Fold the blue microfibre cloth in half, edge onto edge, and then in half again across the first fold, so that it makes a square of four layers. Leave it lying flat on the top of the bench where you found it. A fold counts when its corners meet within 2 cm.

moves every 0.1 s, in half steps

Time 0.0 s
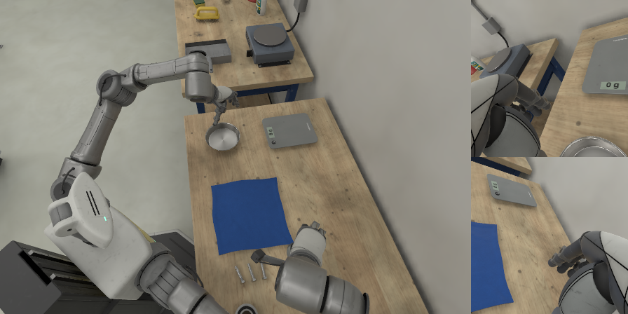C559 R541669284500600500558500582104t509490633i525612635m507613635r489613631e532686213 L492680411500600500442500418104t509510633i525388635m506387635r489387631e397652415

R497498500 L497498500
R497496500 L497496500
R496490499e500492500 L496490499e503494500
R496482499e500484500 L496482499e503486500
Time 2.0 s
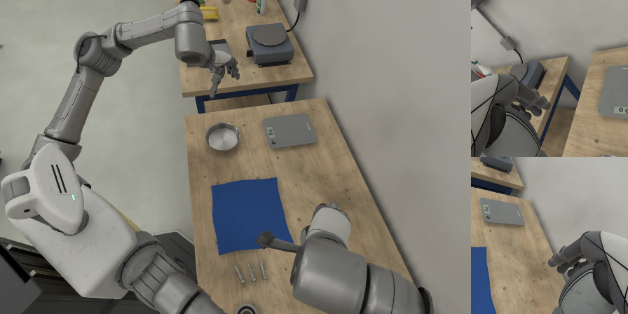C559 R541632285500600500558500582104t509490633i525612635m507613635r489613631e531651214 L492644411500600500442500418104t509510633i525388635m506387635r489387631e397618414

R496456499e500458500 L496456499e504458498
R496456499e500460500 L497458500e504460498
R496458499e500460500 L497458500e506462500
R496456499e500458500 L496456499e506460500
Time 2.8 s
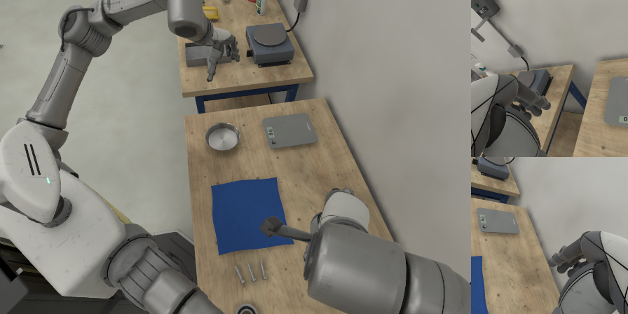C559 R541614284500600500558500582104t509490633i525612635m507613635r489613631e531632214 L492625411500600500442500418104t509510633i525388635m506387635r489387631e397600414

R496458499e500460500 L497458500e506462500
R496458499e500460500 L496460499e504462498
R496458499e500460500 L496460499e504462498
R496460499e500462500 L496460499e504462498
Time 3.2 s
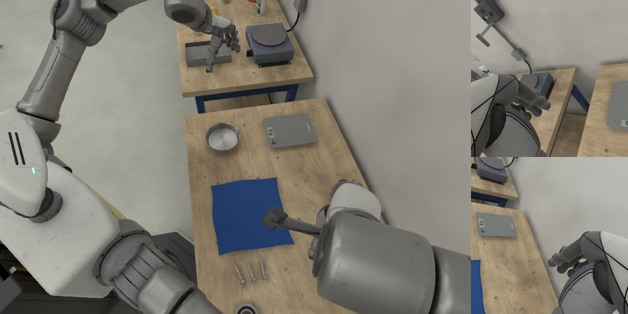C559 R541605284500600500558500582104t509490633i525612635m507613635r489613631e531624214 L492617411500600500442500418104t509510633i525388635m506387635r489387631e397591414

R497458500e500460500 L496458499e504462498
R497458500e500460500 L496458499e506464500
R496458499e500460500 L497458500e506462500
R494458500e500460500 L497456500e504460498
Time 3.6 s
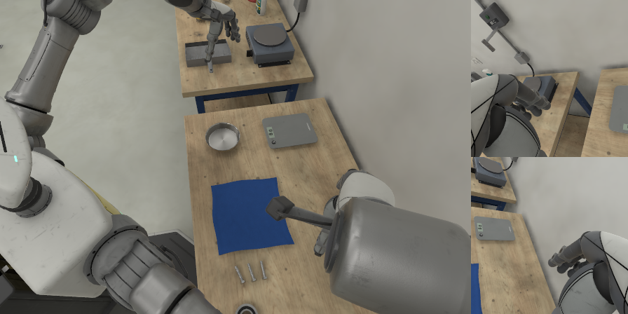C559 R541597284500600500558500582104t509490633i525612635m507613635r489613631e531615214 L493608411500600500442500418104t509510633i525388635m506387635r489387631e397582414

R496458499e500460500 L496458499e504460498
R496462499e500464500 L496464499e504464501
R496470499e501470499 L496470499e503468503
R497478500e501478499 L496478499e504476501
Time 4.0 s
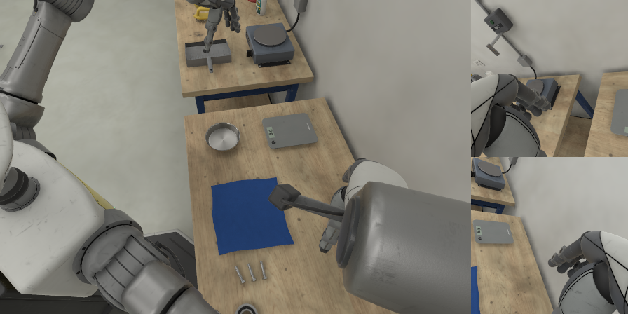C559 R541590284500600500558500582104t509490633i525612635m507613635r489613631e532607213 L492601410500600500442500419104t509510633i525388635m506387635r489387631e397574415

R497486500 L497486500e503488500
L497494500
hold
hold
hold
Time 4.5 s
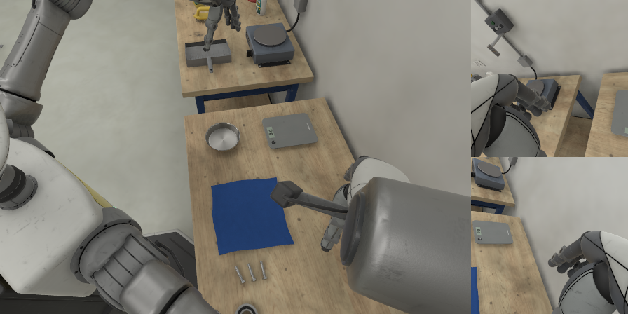C559 R541589285500600500558500582104t509490633i525612635m507613635r489613631e532606213 L493600411500600500442500418104t509510633i525388635m506387635r489387631e397572415

hold
Li498500500m499510500r500504501
Li495500500m499537491r499525499
Li493500500m499558467r499561478
Li494500500m501548451r501561450
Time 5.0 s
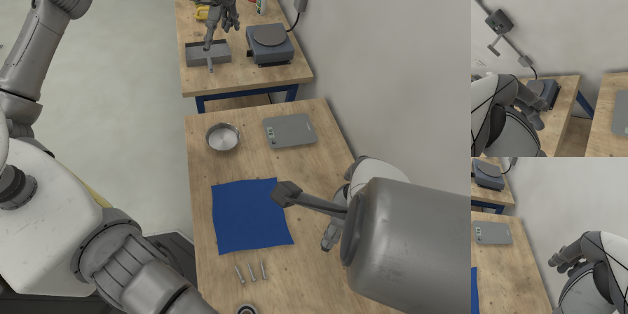C559 R541589285500600500558500582104t509490633i525612635m507613635r489613631e532606213 L493600411500600500442500418086t509510633i520387635m506429623r487421628e397572415

Li498500500m501524462r502535445
Li498500500m501506480
Li499500500m500501492
Lr500500496
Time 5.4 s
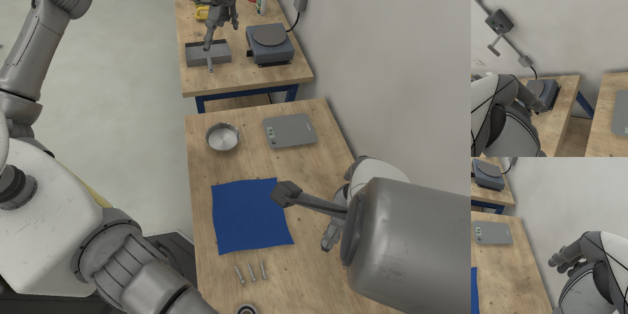C559 R541589285500600500558500582104t509490633i525612635m507613635r489613631e532606213 L493600411500600500442500418074t509510633i517388634m506453582r489456573e397572415

hold
Ri498500500m499490500r500496501
Ri495500500m498463491r499475498
Ri493500500m499442467r499439478
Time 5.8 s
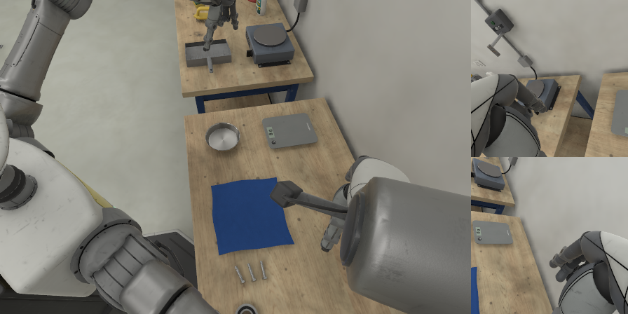C559 R541589285500600500558500582092t509490633i521612635m505584630r488593631e532606213 L493600411500600500442500418074t509510633i516388634m506453580r489456571e397572415

Ri494500499m501452451r501439450
Rm501476462r502465446
Rm501494484r502492466
Rm501499497r500501489
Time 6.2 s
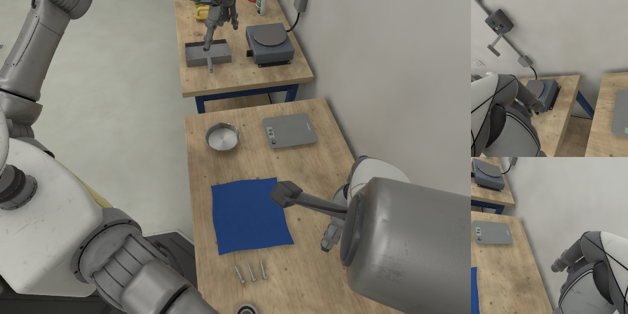C559 R541589285500600500558500582071t509490633i517608636m506547586r489543574e532606213 L493600411500600500442500418074t509510633i516388634m506453580r489456571e397572415

Rm500500494r500500496
R496500499t501504501i500501500 L494500500500498500500t501496501i500502501
R496508502t501508501i499497500 L492504500500494500500t501492501i500506501
R496520502t502510501i500494500 L489508503501488499500t502490501i500508501
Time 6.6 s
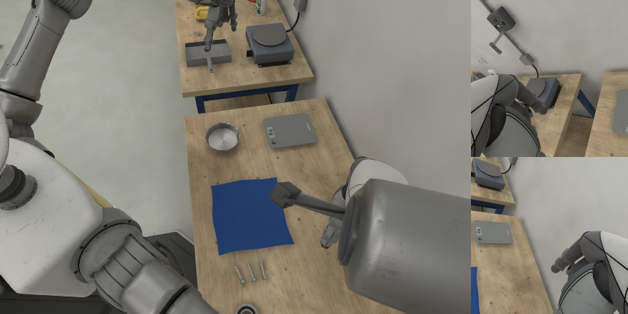C559 R541590285500600500558500582064t510496634i516605636m506547580r489543571e532607213 L492601411500600500445500417065t510504634i516393635m506453580r489456571e397572415

R497530503t502510500i500491500 L485514505501480499500t502490500i500509500
R497538506t501509500i500491500e497530486 L479518505500474500500t502491500i500509500
R496546507t502509500i500490500e492530482 L475522504500468500500t502491500i500510500
R496554507t502510500i500491500e494538483 L470524502500464500500t502491500i500510500
